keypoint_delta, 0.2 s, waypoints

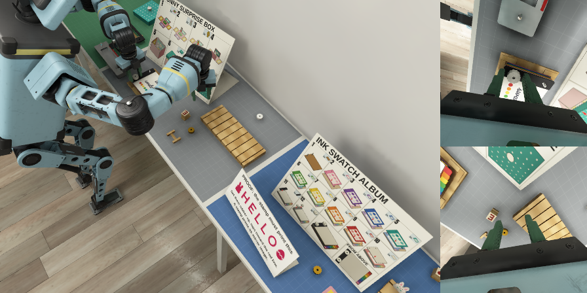R -70 1056 900, 0 100 0, 99 0 13, 46. L -363 1118 1068, 0 100 0, 73 0 69, 37. Base. Camera 1168, 0 84 54, 100 0 0

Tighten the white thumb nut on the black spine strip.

R500500500 L500499500499501501501501499
